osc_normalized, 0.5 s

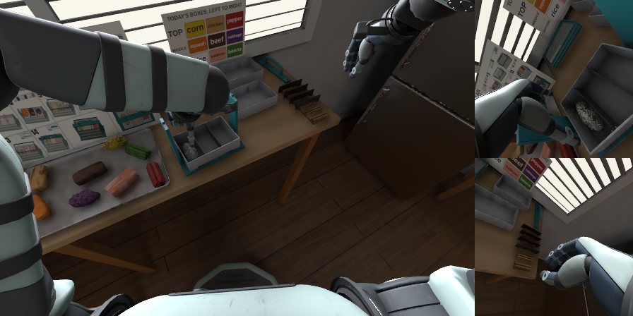R 541 -302 236, 0 0 -100, 99 -10 0, 13, tips 13 27 104, 20 52 105, 5 52 106, -8 34 56. L 492 112 106, -9 16 -98, -88 -48 0, 56, tips 12 8 104, 12 -86 105, 5 -37 58, -8 -34 51. Base. Head -4 55. Camera 126 -6 502, 57 -4 -82, -7 -100 0

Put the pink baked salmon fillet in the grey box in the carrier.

[-0.003, 0.001, 0.002, 0.000, 0.000, 0.000, 0.68, 0.000, 0.000, 0.000, 0.000, 0.000, 0.000, 0.000, 0.000, 0.000, 0.000, 0.000, 0.000, -0.061, 0.185, 0.355, -0.042, 0.012, -0.395, -0.47, 0.001, 0.022, -0.009, 0.006, -0.023, -0.007, 0.000, 0.000, 0.006, 0.000, 0.000, 0.014, 0.000, 0.000, 0.000, 0.000, 0.000]
